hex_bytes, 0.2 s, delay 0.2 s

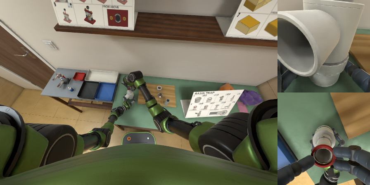R -85 776 444, -1 100 1, 90 1 -45, 28, tips 0 -22 129, 12 22 131, -12 22 131. L -89 937 439, 24 24 94, 97 0 -24, 53, tips 0 37 145, 12 -36 147, -12 -32 146. Base. Camera 1764, 0 89 46, 100 0 0

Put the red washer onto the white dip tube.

8017FF808800800800E54800800800800800800800800800800800800800800800B2B800800800800800800800800800800800800
